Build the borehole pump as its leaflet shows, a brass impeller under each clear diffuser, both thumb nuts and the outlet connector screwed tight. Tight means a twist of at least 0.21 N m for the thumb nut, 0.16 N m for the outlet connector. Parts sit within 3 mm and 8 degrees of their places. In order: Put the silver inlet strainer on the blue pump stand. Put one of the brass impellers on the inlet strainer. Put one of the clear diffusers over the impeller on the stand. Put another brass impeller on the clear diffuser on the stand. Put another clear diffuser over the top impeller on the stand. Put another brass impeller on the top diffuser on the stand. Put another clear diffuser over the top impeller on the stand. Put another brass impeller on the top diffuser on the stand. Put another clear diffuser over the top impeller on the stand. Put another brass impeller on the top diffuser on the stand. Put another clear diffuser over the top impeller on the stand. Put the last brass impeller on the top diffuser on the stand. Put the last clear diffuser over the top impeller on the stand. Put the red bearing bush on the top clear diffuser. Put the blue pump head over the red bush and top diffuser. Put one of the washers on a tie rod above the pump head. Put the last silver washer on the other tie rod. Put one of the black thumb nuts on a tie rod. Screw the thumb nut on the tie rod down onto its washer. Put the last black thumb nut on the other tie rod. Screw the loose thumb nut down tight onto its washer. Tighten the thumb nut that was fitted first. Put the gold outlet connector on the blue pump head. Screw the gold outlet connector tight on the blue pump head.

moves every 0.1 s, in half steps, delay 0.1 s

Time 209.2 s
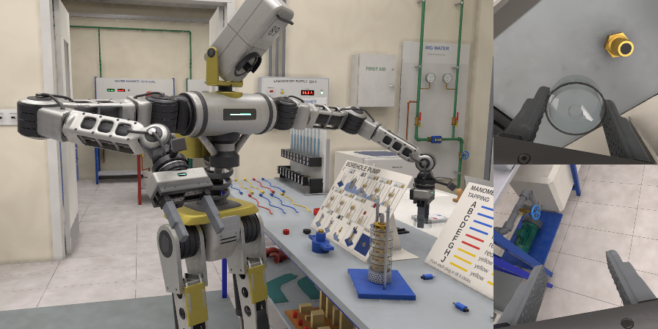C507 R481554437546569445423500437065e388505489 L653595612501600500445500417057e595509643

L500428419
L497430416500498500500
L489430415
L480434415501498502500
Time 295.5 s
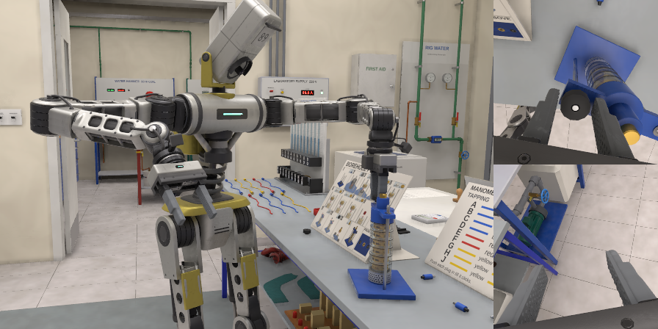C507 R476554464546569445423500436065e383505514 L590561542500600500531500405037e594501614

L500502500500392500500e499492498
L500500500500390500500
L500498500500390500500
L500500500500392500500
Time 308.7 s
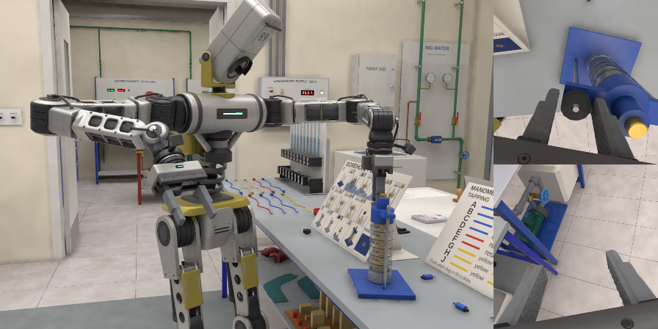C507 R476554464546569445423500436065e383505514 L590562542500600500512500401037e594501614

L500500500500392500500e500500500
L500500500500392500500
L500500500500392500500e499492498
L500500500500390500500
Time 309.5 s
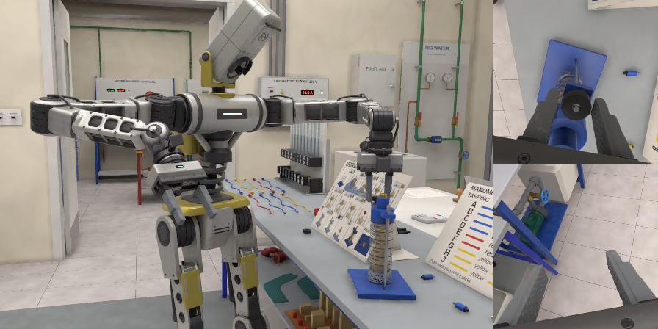C507 R476554464546569445423500436065e383504514 L590562542500600500598500518037e594501613

L500500500500392500500e499492498
L500500500500392500500
L500498500498392501500
L500500500498390501500
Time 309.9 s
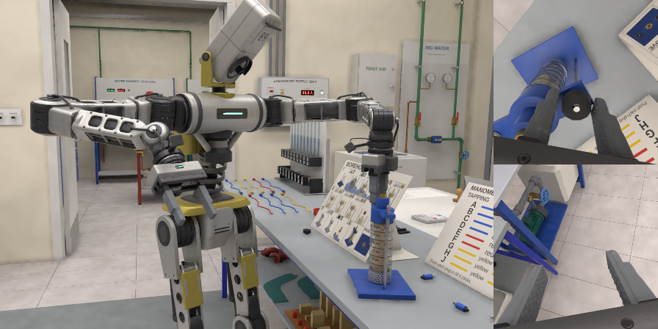C507 R476554464546569445423500436065e383505514 L590562542500600500554500584037e594500614

L500502500500394500500e499494498
L500502500500414500500
L500500500500438500500
L500498500500468500500
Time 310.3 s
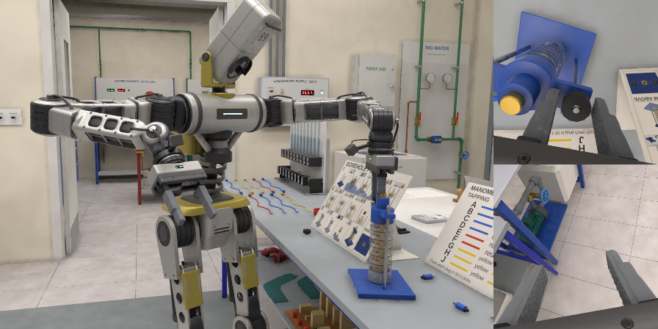C507 R476554464546569445423500436065e383505514 L590562542500600500492500600037e594499614

L500500500500490500500
L500500500
L500500500500500500476
hold
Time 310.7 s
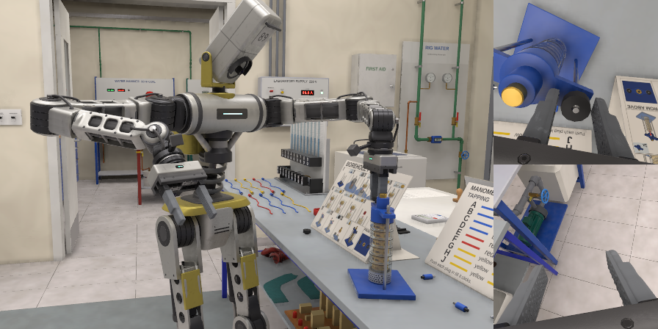C507 R476554464546569445423500436065e383505514 L590562542500600500487500599027e594499614

hold
hold
L500500500500508500500
L500500500500544500500
L500500500500582500500
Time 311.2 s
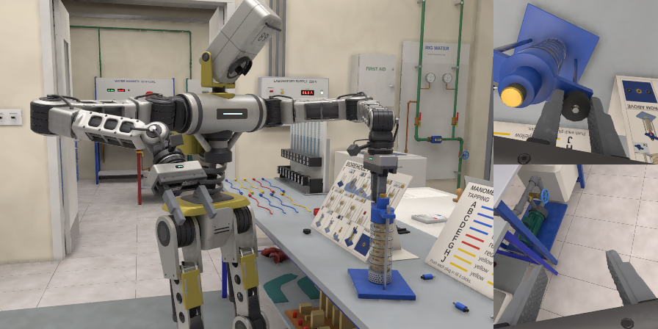C507 R476554464546569445423500436065e383505514 L590562542500600500494500600027e594500614

L500500500500600500500e500500500
L500500500500604500500
L500500500500604500500
L500500500500604500500e500502500
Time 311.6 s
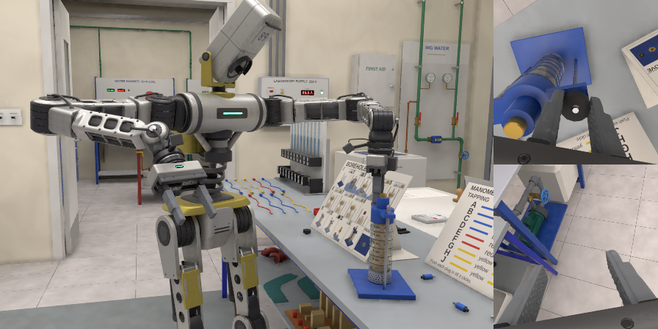C507 R476554464546569445423500436065e383504514 L590562542500600500563500578027e594500614

L499500498500604500500
L499500498500604500500
L499500498500604500500e499498498
L499500498500604500500
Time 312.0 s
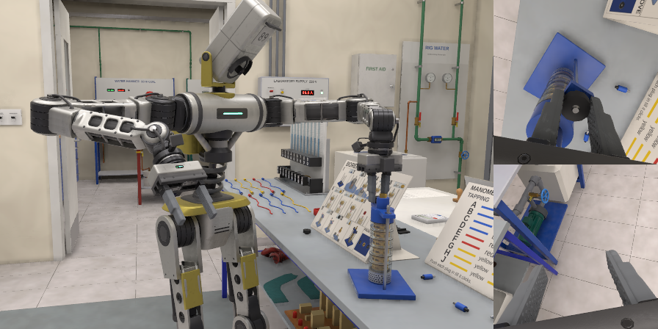C507 R476554464546569445423500436065e383505514 L590562542500600500599500511027e594501614

L499500498500604500500
L499500498500604500500
L499500498500604500500e499496498
L499500498500602500500
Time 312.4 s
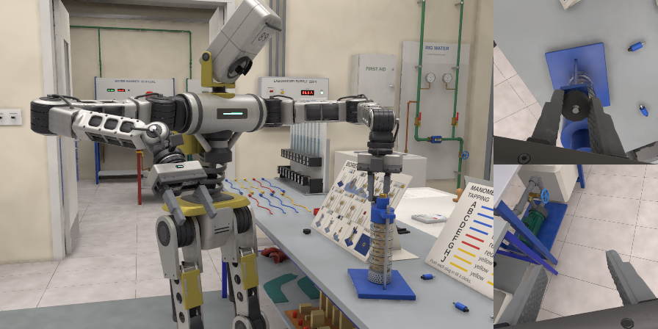C507 R476554464546569445423500436065e383505514 L590562542500600500578500437027e594501614

L499500498500604500500
L497500499500604500500
L497500499500604500500
L497500499500604500500e499496498
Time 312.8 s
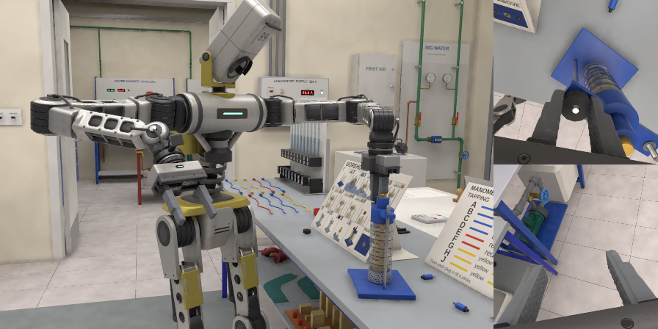C507 R476554464546569445423500436065e383505514 L590562542500600500512500401027e594502614

L497500499500604500500
L497500499500600500500
L498500501500582500500
L498500501500560500500
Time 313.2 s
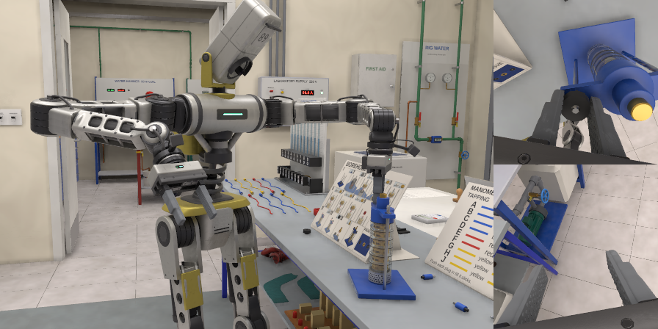C507 R476554464546570445423500436065e383505514 L590562542500600500441500419027e594502614

L498500501500532500500
hold
L498500501500502500500
hold
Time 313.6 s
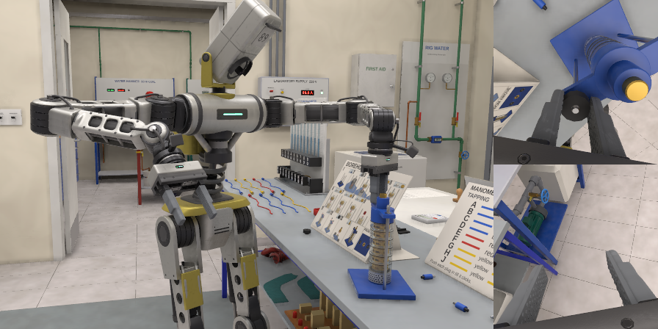C507 R476554464546569445423500436065e383505514 L590562542500600500426500433027e594502614

hold
L498500501500498500514
L498500501500498500510
hold
